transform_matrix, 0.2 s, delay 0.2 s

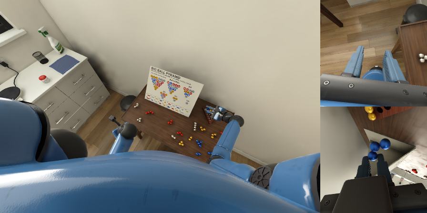R 548 -286 115, 61 54 -58, -78 28 -56, 18. L 268 304 190, 19 57 -80, 77 -59 -25, 40. Base. Head 9 62. Camera 94 10 903, 47 7 -88, 15 -99 0
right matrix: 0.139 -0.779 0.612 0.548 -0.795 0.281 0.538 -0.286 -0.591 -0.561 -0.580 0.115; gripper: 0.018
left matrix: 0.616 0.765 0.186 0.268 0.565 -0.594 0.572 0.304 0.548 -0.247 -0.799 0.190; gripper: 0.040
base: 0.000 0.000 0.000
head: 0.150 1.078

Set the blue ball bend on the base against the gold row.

right matrix: -0.268 -0.696 0.666 0.569 -0.393 0.710 0.584 -0.327 -0.880 -0.105 -0.464 0.097; gripper: 0.000
